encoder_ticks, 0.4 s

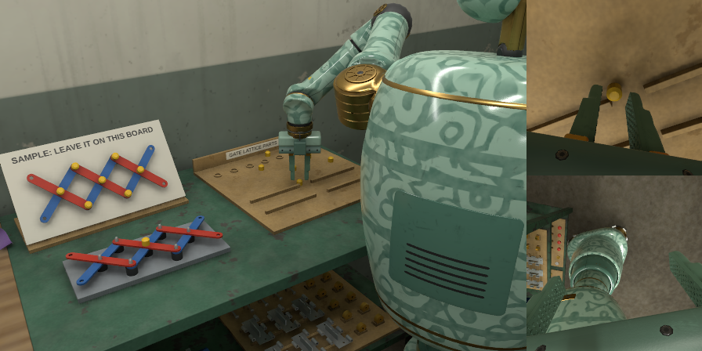R joints 137 51 -96 123 -96 120 -148, 344 -201 332, 0 0 -100, 0 -100 0, 110. L joints 118 8 125 120 -76 -56 -75, 274 506 40, 0 0 -100, 53 -85 0, 27. Torso joints 322. Base. Camera -804 -140 628, 74 53 -42, 57 -82 -3
3607,2628,956,3451,950,3412,368,110,3391,2139,3471,3417,1187,1414,1195,27,322,0,0,2048

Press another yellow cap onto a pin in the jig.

3607,2629,956,3451,950,3412,368,110,3370,2148,3491,3406,1210,1425,1179,27,322,0,0,2048
